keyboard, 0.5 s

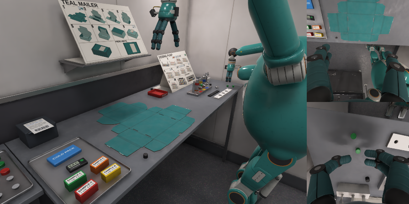R 629 415 1461, 2 100 1, -47 2 -88, 28, tips 0 -23 130, 12 22 131, -12 22 131. L 55 63 760, -1 100 0, 62 1 78, 126, tips 0 75 145, 12 -74 147, -12 -74 147. Base. Camera 461, 0 38 92, 100 0 0

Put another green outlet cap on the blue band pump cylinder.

R> a2 f39 w3 x2 thumb 0 3 0 index 0 -2 0 middle 0 -2 0
